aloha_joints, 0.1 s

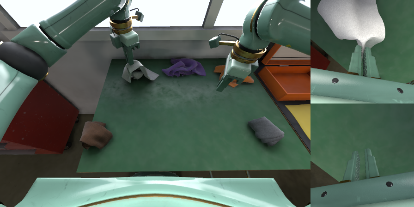R joints 98 55 -77 119 136 -123 42, 442 -237 972, 0 0 -100, 91 -42 0, 12. L joints 93 19 -67 78 130 -137 57, 573 106 982, 1 0 -100, -77 -64 0, 6. Torso joints 259. Base. Head 0 57. Camera 169 0 1280, 54 0 -84, 0 -100 0
[1.626, 0.332, -1.173, 1.359, 2.265, -2.396, 0.998, 0.05, 1.702, 0.958, -1.353, 2.077, 2.373, -2.151, 0.728, 0.11, 0.259, 0.000, 0.000, 0.000, 0.001, 0.999]

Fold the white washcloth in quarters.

[1.694, 0.355, -1.213, 1.463, 2.399, -2.425, 1.010, 0.07, 1.703, 0.958, -1.353, 2.077, 2.372, -2.151, 0.729, 0.11, 0.259, 0.000, 0.000, 0.000, 0.004, 0.997]
